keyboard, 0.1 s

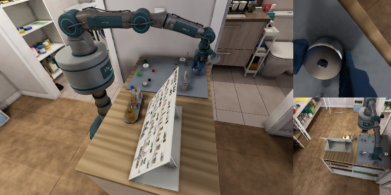R 316 580 808, 0 100 0, 30 0 -95, 55. Base. Camera 615, -6 70 71, 100 8 0

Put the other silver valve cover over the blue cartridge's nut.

> a1 r4 x8
